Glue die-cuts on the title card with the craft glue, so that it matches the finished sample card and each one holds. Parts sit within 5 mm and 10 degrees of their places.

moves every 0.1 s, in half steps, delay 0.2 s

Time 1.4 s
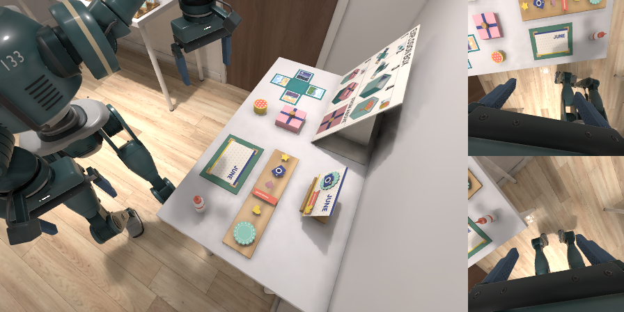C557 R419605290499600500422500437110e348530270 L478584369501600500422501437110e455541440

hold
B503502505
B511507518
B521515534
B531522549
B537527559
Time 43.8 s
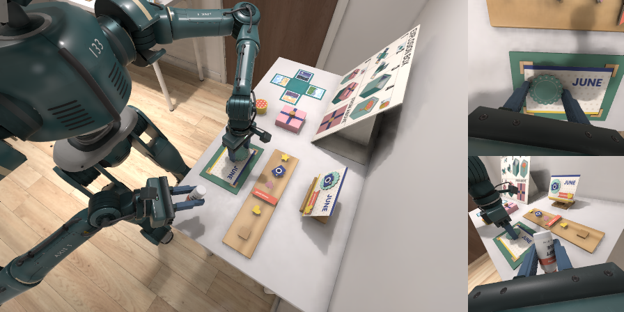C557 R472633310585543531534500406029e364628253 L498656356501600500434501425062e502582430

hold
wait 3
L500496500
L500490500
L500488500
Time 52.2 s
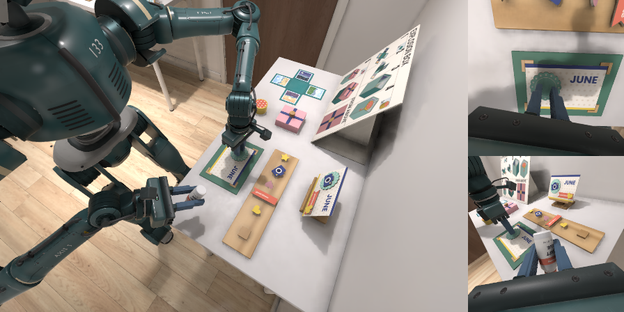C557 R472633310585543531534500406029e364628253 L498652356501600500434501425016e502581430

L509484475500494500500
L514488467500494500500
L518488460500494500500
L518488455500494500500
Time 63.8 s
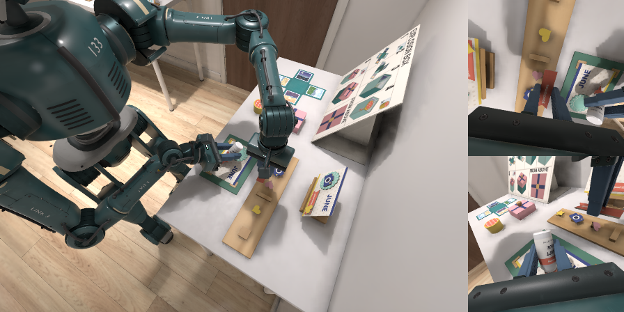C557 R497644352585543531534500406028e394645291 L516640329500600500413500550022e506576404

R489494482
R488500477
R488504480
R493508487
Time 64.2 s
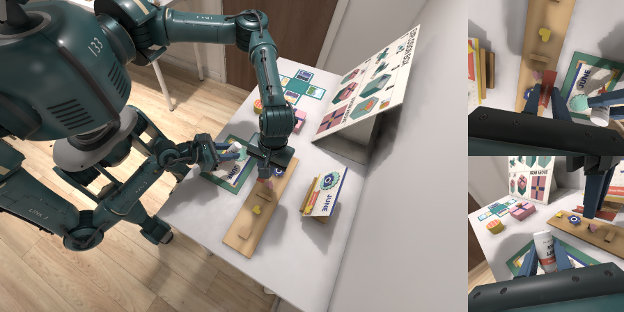C557 R495642349585543531534500406028e392645288 L516640329500600500413500550022e506576404

R498510495
R501508498
R500506500
hold
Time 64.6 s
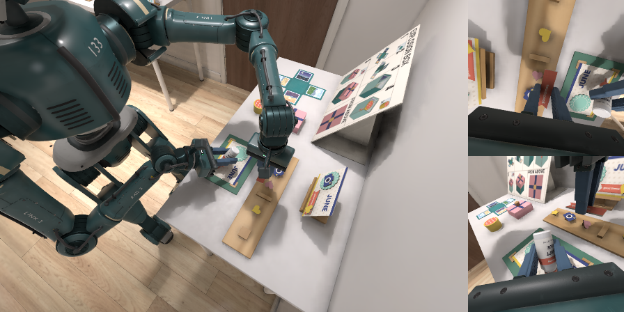C557 R494644347585543531534500406028e390645286 L516640329500600500413500550022e506576404

R500502500
hold
hold
R502494501
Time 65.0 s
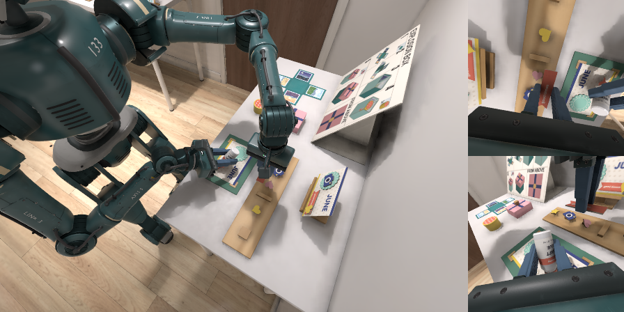C557 R494644347585543531534500406028e390645286 L516640329500600500413500550022e506576404

R500488500
R497484498
R493482496
R487480495
R482482492
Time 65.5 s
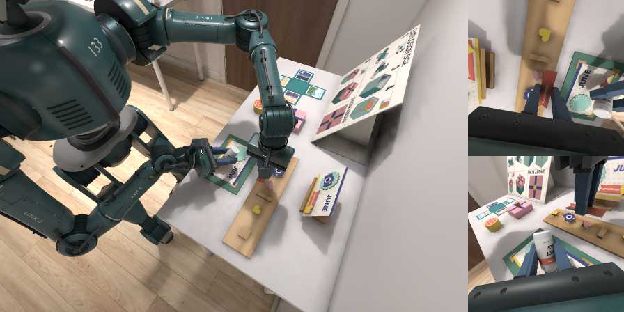C557 R493642347585543531534500406028e391644286 L516640329500600500413500550022e506576404

R479486488
R479490488e490504485
R488496493
R497498496
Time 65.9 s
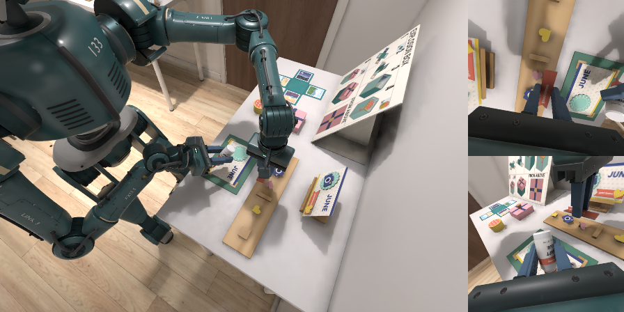C557 R489638345585543531534500406028e389645283 L516640329500600500413500550022e506576404

hold
hold
R495496493500500500509
R487492482
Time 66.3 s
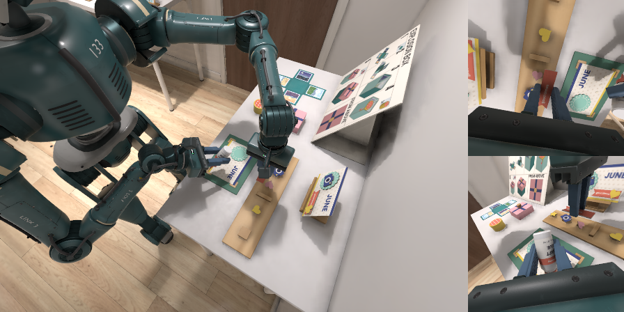C557 R488638344585543531534500406028e388645283 L516639329500600500413500550022e506576404

R481490469
R478488462 L497500501
R477490460 L491500504
R477492460 L482500508
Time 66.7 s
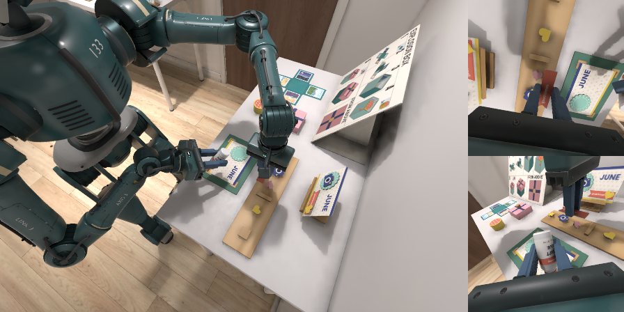C557 R485636339585543531534500406029e385643277 L516640329500600500413500550022e506576404

R479494459 L472502514
R480494457 L463504516
R480494457 L461506517
R481496455 L461508517
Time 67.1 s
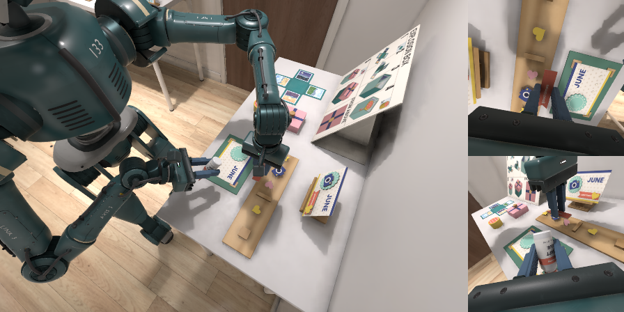C557 R480634330585543531534500406029e378640268 L511640332501600500413501550022e506577407

R480496454 L461510517e498498515
R480496454e466470458 L463512516
R481498455 L463512516e499502513
R484500455e469476462 L463512516
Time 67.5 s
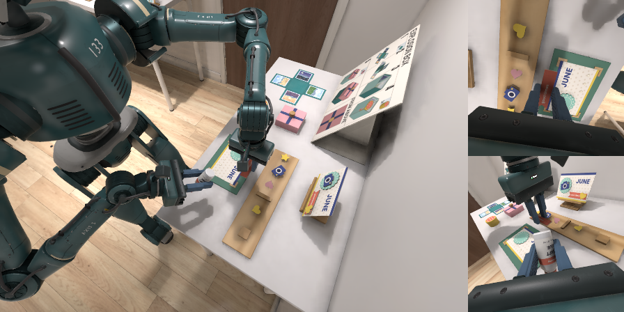C557 R475632320585543531534500406029e370633260 L503641335501600499413501550022e506578411

R487498461 L466508515
R491500472 L465516517
R495498484 L468516516
L468516516
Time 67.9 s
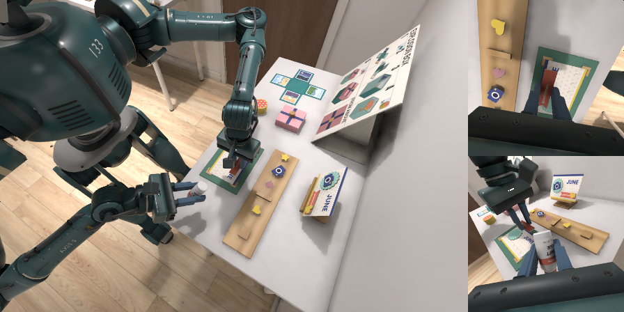C557 R472633311585543531534500406029e364628253 L495644339501600500413501550022e506579413

L468518516e499502506
L469522515
L471524511
L473526512
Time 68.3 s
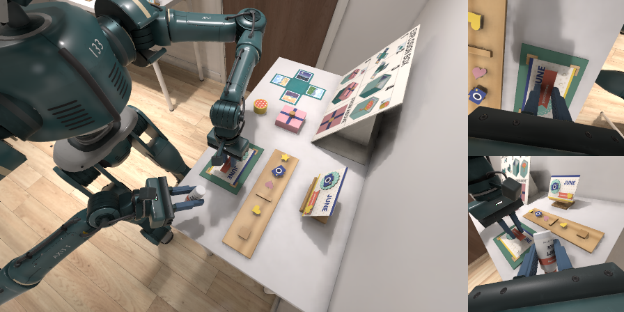C557 R472632309585543531534500406029e363627252 L488648343501600500413501550022e506580415

L478520511
L484514507
L491508504
hold
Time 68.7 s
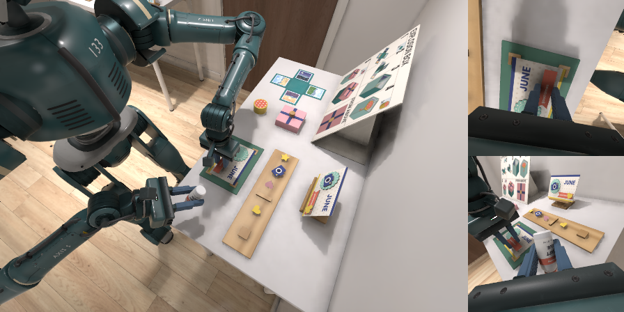C557 R472633309585543531534500406029e363627253 L482653345500600500413501550022e505583415

hold
hold
L500504500
L501506503
L501508503
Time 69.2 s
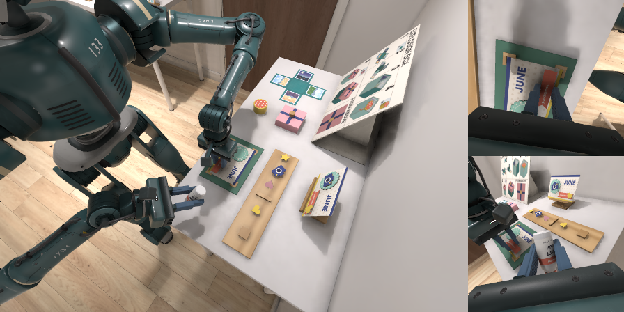C557 R472632309585543531534500406029e363627253 L481654345500600500413500550022e505583415

L500508500
L500506500
L500506500
hold
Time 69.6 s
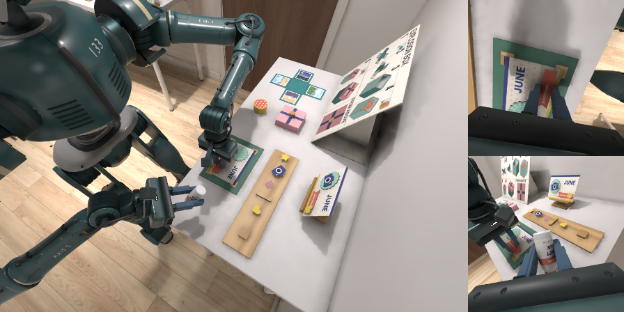C557 R472632309585543531534500406029e363627253 L481656346500600500413500550022e505584415

L500504500
hold
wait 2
L500502500500500500515
L500502500500500500512
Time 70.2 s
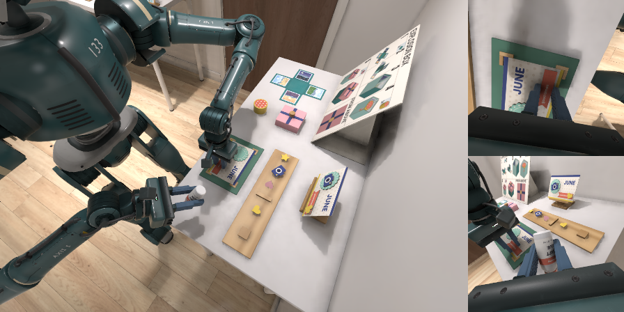C557 R472632309585543531534500406029e363627253 L481656346500600500413500550022e505585415

hold
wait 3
L500498500
L500494500
L500490500
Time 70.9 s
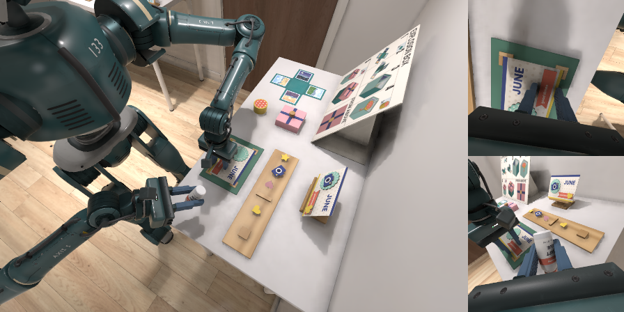C557 R472632309585543531534500406029e363627253 L481657346500600500413500550033e505585415

L501488498
L501490498
hold
L500498500
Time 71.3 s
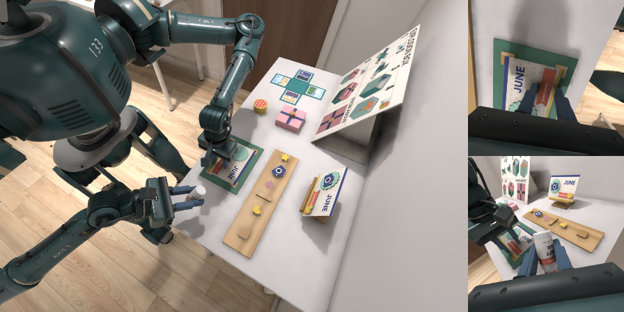C557 R472632309585543531534500406029e363627253 L482654346500600500413501550034e505584416

L500500500500500500496
hold
L500500500500500500496
hold
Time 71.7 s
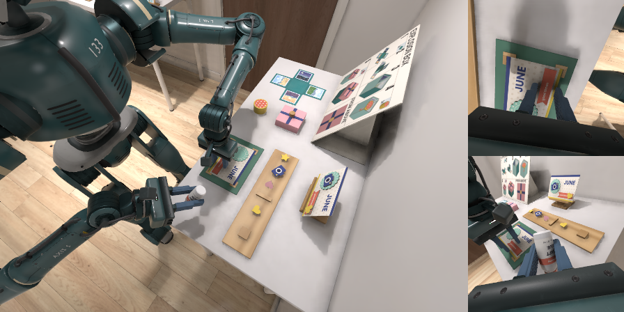C557 R472632309585543531534500406029e363627253 L482654346501600500413501550030e505583416

L500500500500500500496
hold
L500500500500500500496
hold
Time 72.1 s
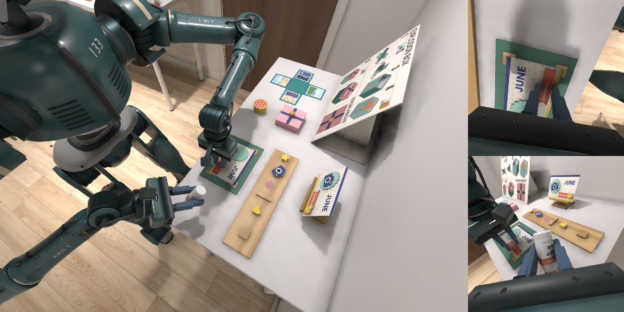C557 R472632309585543531534500406029e363627253 L482654346501600500413501550021e505583416

L500500500500500500496
hold
L500500500500500500496
hold
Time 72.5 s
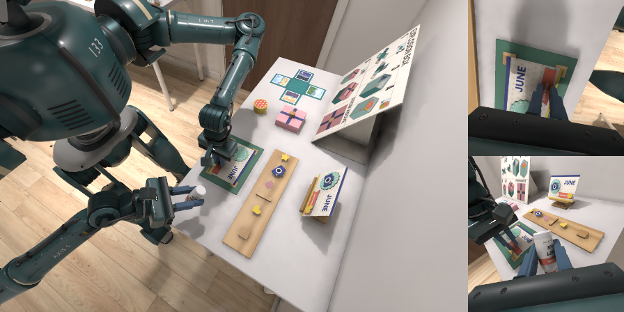C557 R472632309585543531534500406029e363627253 L482654346501600500413501550013e505583416

L500500500500500500497
hold
L500500500500500500497
L500504500
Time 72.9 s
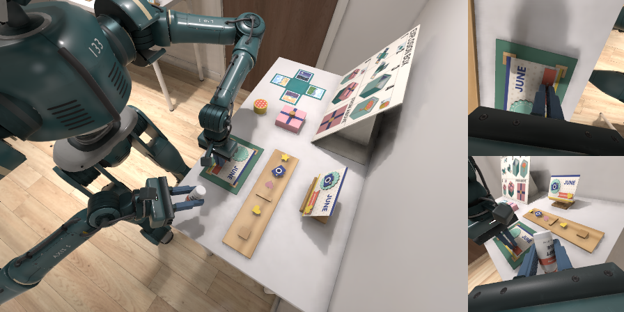C557 R472632309585543531534500406029e363627253 L482654346501600500413501550002e505583416

L500506500
L500508500
L500508500
L500506500
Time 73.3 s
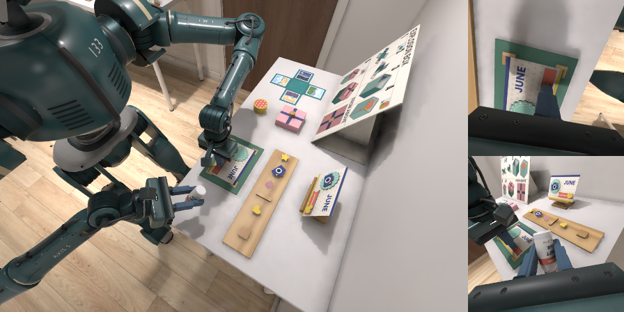C557 R472632309585543531534500406029e363627253 L482655346500600500413501550000e505584416

L501506498
L503508499
L502510501
hold
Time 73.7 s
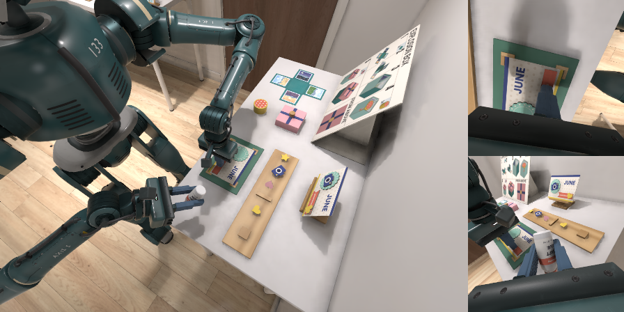C557 R472632309585543531534500406029e363627253 L482656346501600500413501550000e505584415

hold
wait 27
L501494498
L501478498
L501468498500494500500
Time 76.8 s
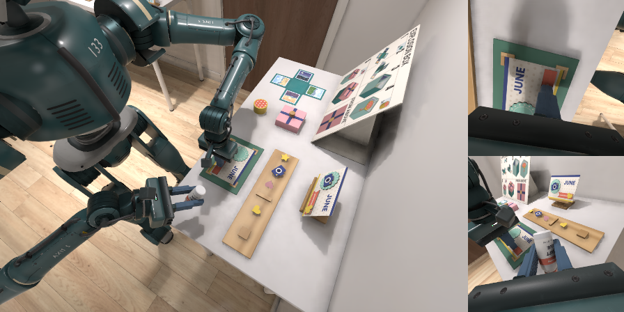C557 R472632309585543531534500406029e363627253 L482656346500600500413501550000e505584415

L504470500500486500500
L514476499500482500500
L524478498500476500540
L531482497500474500540
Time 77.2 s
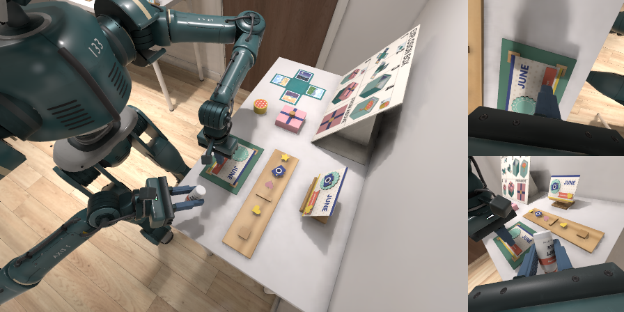C557 R472632309585543531534500406029e363627252 L482649345500600500410501544000e505582416

L537486495500474500540e501486503
L543488492500474500540
L546488491500474500535
L548492492500474500500
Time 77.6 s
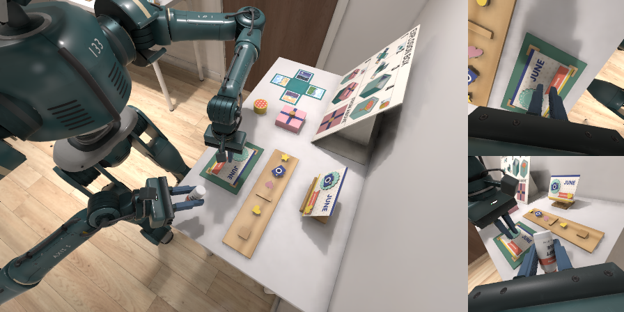C557 R472633309585543531534500406029e364628252 L490646344501600500403501525022e506579417

L548494492500474500500
L548498492500474500500
L547500494500474500500
L544500495500474500500
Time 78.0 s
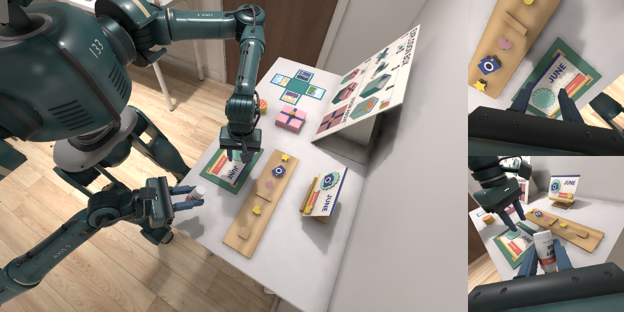C557 R472632309585543531534500406029e364628252 L501644342500600500400500505052e506579417

L540500495501476498500
L539500492501474498500
L539502492498474499500
L541506493498474499500
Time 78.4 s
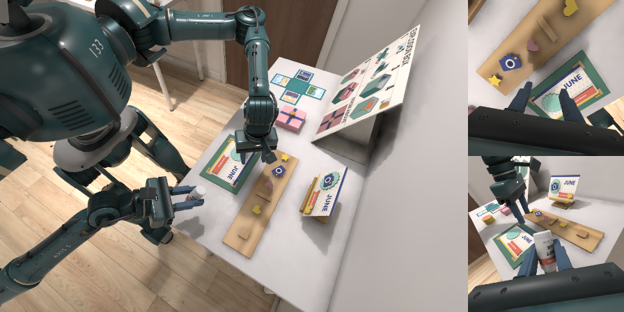C557 R472632309585543531534500406029e364628252 L510644341500600500401500485052e506579415

L541508493500474500500e502498485
L541510493500474500500
L540510495501476498500
L538512494500476500500
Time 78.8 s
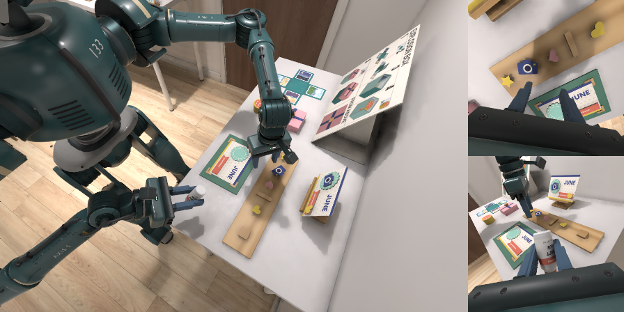C557 R472632309585543531534500406029e364627252 L520645339500600500406500465052e506579412

L536512493498478499500
L530510496498484499500
L523508497500488500500
hold
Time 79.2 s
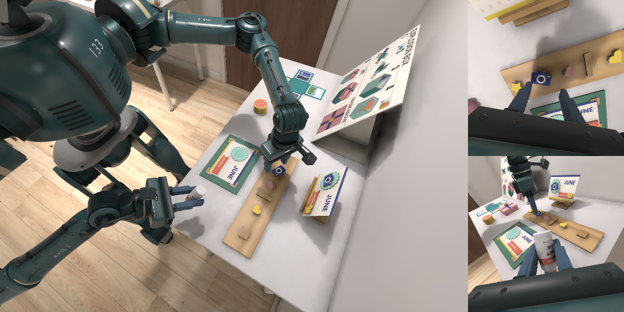C557 R472633309585543531534500406029e364627252 L528648338500600500414500449052e506581409

L503502499501498498500
hold
hold
L500502500
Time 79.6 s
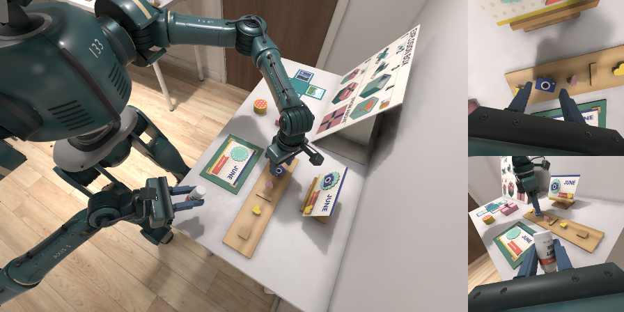C557 R472632309585543531534500406029e364627252 L530649338501600500416501446052e506581408

L499506502
L499510502
L500512500
L498512499
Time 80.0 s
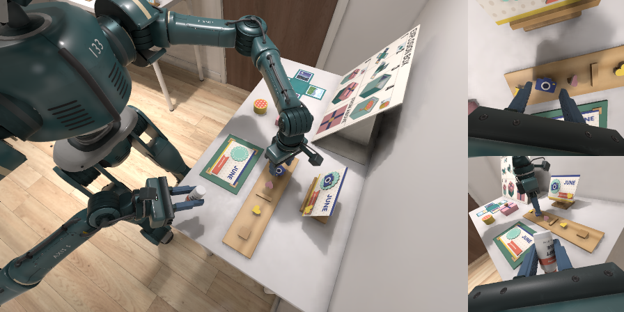C557 R472632309585543531534500406029e364627252 L530650338501600500416501446052e506582408

L497512501
L499512502500502500500
L499512502
L500510500
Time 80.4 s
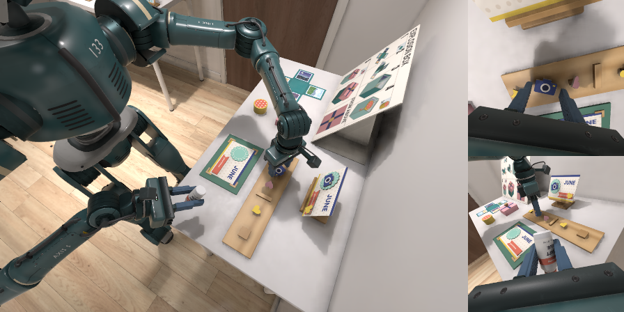C557 R472632309585543531534500406029e364627252 L530652338501600500416501446052e506583408

L500508500
hold
hold
hold
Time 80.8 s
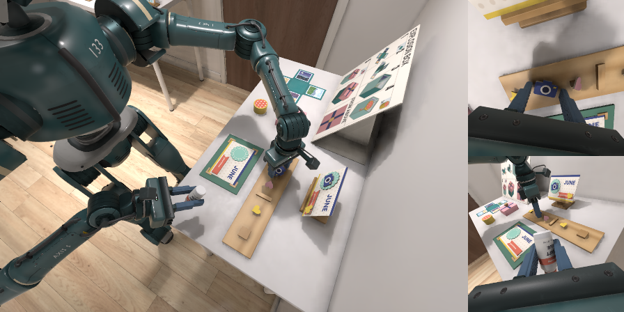C557 R472632309585543531534500406029e364627252 L530654338501600500416501446052e506584408

L500498500500500500497
L503498499500500500496
hold
L500500500500500500497
hold
L500500500500500500497
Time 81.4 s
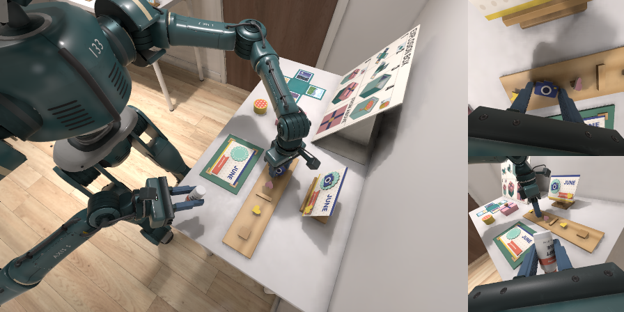C557 R472632309585543531534500406029e364627252 L530654338501600500416501446045e506584408

hold
L500500500500500500497
hold
hold
hold
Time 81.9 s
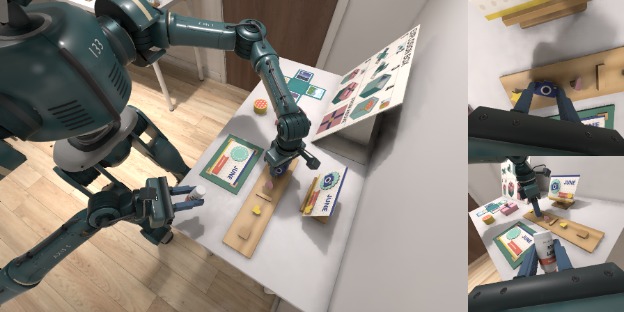C557 R472632309585543531534500406029e364627252 L530654338501600500416501446041e506584408

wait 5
L498486499
L497472501
L497462501
R502500501 L500462500500496500500e503476504
R506500510 L502468501500490500500
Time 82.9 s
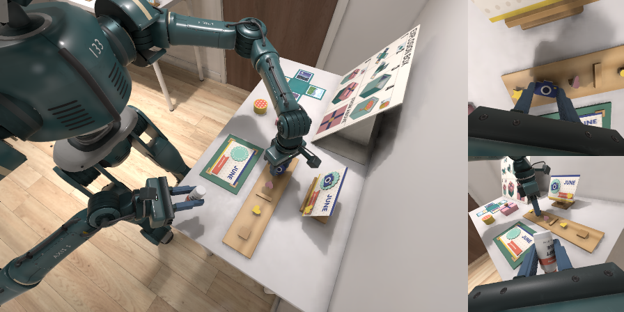C557 R472632309585543531534500406029e364627252 L530650338501600500416501446041e506582409

R512498520 L502478501500484500500
R519498531 L502484501499480502500
R524500539 L503486499500480500500
R528500543 L503486499500480500500
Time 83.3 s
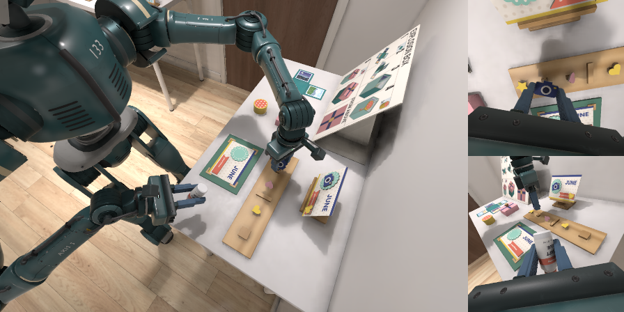C557 R474632312585543531534500406029e368631256 L530644338501600500421501439041e506579409

R529500546 L502488501500480500500
R529500546 L503490502500480500500
R529502546 L504490500500480500500
R528502543 L505490498500480500500
